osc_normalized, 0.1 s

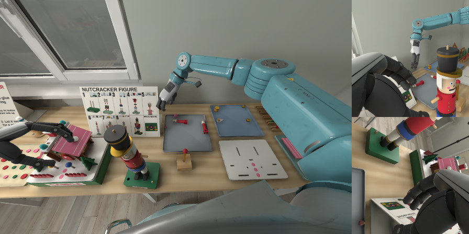R 550 -101 217, 27 5 -96, -46 88 -8, 37, tips 15 21 124, 24 73 126, 6 73 125. L 334 238 333, -24 -62 -75, -75 60 -26, 50, tips 15 -14 124, 24 -80 126, 7 -79 125. Base. Head -16 48. Camera 111 -22 623, 64 -18 -74, -28 -96 0

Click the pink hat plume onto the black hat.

[0.077, -0.064, -0.102, 0.027, -0.068, -0.120, 0.22, 0.000, 0.000, 0.000, 0.000, 0.000, 0.000, 0.000, 0.000, 0.000, 0.000, 0.000, 0.000, 0.000, 0.000, 0.000, -0.05, 0.000, 0.000, 0.000, 0.000, 0.000, 0.000, 0.000, 0.000, 0.000, 0.000, 0.000, 0.000, 0.000, 0.000]
